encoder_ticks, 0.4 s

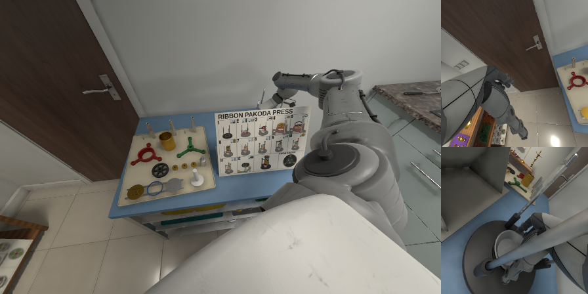R joints 47 77 -69 52 143 -68 -98, 539 -650 40, 0 -1 -100, 43 90 -1, 69, tips 9 -7 134, 17 107 136, 7 48 67, -12 46 60. L joints 62 69 -19 124 75 -106 57, 583 313 465, 0 0 -100, -100 0 0, 104, tips 9 10 133, 25 -112 135, 7 -113 135, -11 -113 131. Torso joints 748. Base. Head -35 50. Camera 118 -45 642, 52 -36 -77, -57 -82 0
2579,2930,1261,2639,3670,1276,927,69,9,-7,134,17,107,136,7,48,67,-12,46,60,2749,2835,1836,3462,2902,837,2695,104,9,10,133,25,-112,135,7,-113,135,-11,-113,131,748,0,0,2048,1650,2621

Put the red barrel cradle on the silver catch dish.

2586,2953,1263,2671,3668,1277,946,68,9,-8,134,17,109,135,7,48,70,-12,45,62,2749,2835,1837,3463,2902,837,2695,104,9,10,133,25,-112,135,7,-113,135,-11,-113,131,749,0,0,2048,1651,2621
